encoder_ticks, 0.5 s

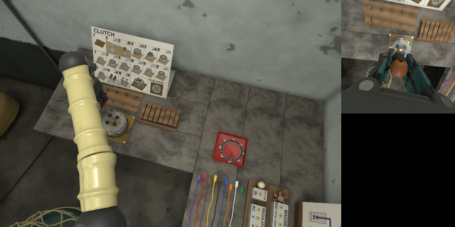R joints 130 30 60 86 -57 -87 -133, 801 -136 271, 1 -2 -100, -2 -100 2, 31. Torso joints 480. Base. Camera 543 -580 1071, 37 17 -91, 41 -91 0
3525,2386,2730,3021,1401,1062,529,31,480,0,0,2048

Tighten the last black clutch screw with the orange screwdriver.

3583,2338,2615,3005,1499,1113,1185,0,479,0,0,2048
